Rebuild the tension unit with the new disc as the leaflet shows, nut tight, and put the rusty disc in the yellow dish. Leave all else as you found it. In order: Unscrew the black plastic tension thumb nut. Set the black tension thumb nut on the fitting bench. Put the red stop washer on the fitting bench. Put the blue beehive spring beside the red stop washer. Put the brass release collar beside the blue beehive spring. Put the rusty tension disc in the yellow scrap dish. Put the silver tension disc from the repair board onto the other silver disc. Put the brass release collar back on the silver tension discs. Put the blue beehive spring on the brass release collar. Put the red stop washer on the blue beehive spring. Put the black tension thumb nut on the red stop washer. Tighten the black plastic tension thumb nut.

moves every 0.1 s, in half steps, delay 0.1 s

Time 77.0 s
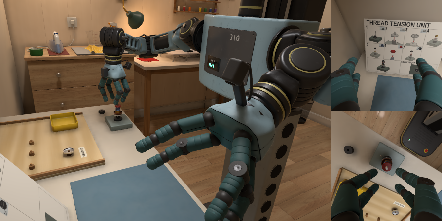C523 R453583460500600501583501445034t518475631i519525631m481525631r481475631e480545530 L501550305426547453446500584112t519566631i519434631m481434631r481566631e618523322

R502522502t501503500i500494499m500494499r500506499
R502530504t500499500i500499500m500499500r500501500
R500530502t500505499i500490498m500491498r500509498
R500524502t500500501i500501500m500502500r500499500
R500516500t500500501
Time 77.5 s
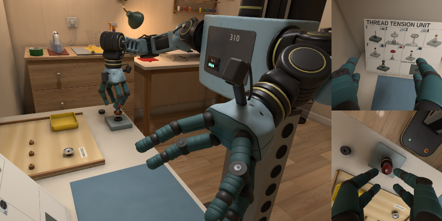C523 R453588461500600500583500445025t519478630i519519630m481519630r481480630e481545531 L501550305426547453446500584112t519566631i519434631m481434631r481566631e618523322

R502508502i500505501m500504501r500496501
R502504502
hold
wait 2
Rt500506500i500495500m500495500r500505500
hold
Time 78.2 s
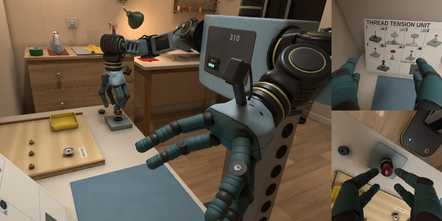C523 R453589461500600500583500445030t519477631i519523631m481523631r481477631e482545531 L501550305426547453446500584112t519566631i519434631m481434631r481566631e618523322

Rt500506500i500495500m500495500r500505500
Rt500505500i500495500m500495500r500505500
Ri500495500m500495500r500505500
Rt500503499i500496499m500497499r500503499
Rt500506497i500491496m500494497r500507497
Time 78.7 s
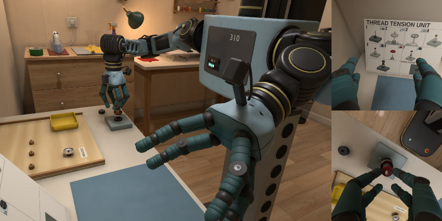C523 R453589461500600500583500445018t519484632i519518632m481516631r481484631e482545531 L501550305425547453446500584112t519566631i519434631m481434631r481566631e618523322

Rt500508496i500488495m500492496r500509496
Rt500505498i500492497m500496498r500504498
Rt500505499i500492498m500498500r500502500
Rm500499500
Rt500503500i500495499m500498500r500502500
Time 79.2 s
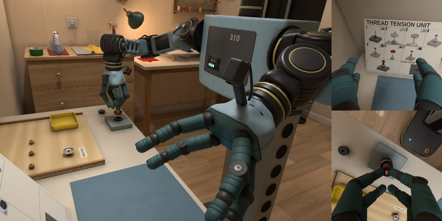C523 R453589461500600500583500445006t519489629i519512629m481510628r481491628e481545531 L501550305425547453446500584112t519566631i519434631m481434631r481566631e618523322

Rt500504499i500494498m500496499r500503499
R500502502498500498500t500503499i500495498m500498500r500502499
Rt500501499i500497499m500501501r500499500
Rt500499500i500499500m500504501r500497501
R502502500500500500500i500501500m500505501r500495501
Rm500504501r500496501
